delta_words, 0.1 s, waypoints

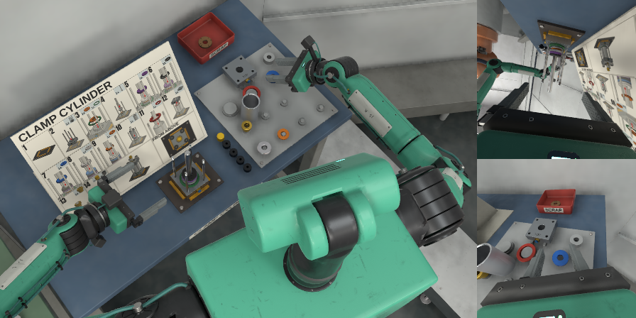R 156 1390 921, -72 57 38, 47 0 88, 50. L -166 1299 537, 72 21 66, -67 0 74, 110. Base. Camera 1436, 4 91 42, 100 -4 0

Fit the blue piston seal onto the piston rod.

R left 2 down 10 away 4 L up 1 tipaway 0 B500500500
